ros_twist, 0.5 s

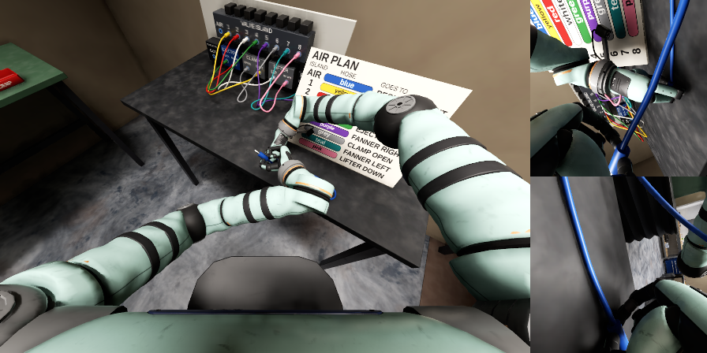R 525 -11 2, 20 43 -88, -93 38 -2, 3, tips 16 27 90, 17 48 91, 6 38 53. L 434 9 123, 39 81 -45, -92 37 -12, 3, tips 15 -27 90, 16 -48 92, 6 -38 52. Base. Head 0 52. Camera 125 -1 519, 52 0 -85, 0 -100 0

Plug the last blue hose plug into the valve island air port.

right_twist: {linear: {x: 0.002, y: 0.010, z: 0.020}, angular: {x: 0.05, y: -0.01, z: -0.09}}
right_gripper: {position: 0.000}
right_thumb: {thumb_x: -0.001, thumb_y: -0.004, thumb_z: 0.003}
right_index: {index_x: -0.001, index_y: 0.005, index_z: 0.003}
right_middle: {middle_x: 0.000, middle_y: 0.000, middle_z: 0.000}
left_twist: {linear: {x: 0.018, y: 0.020, z: 0.119}, angular: {x: 0.34, y: -0.22, z: -0.29}}
left_gripper: {position: 0.000}
left_thumb: {thumb_x: 0.000, thumb_y: 0.000, thumb_z: 0.000}
left_index: {index_x: 0.000, index_y: 0.000, index_z: 0.000}
left_middle: {middle_x: 0.000, middle_y: 0.000, middle_z: 0.000}
cmd_vel: {linear: {x: 0.000, y: 0.000}, angular: {z: 0.000}}
head: {pan: 0.00, tilt: 0.00}
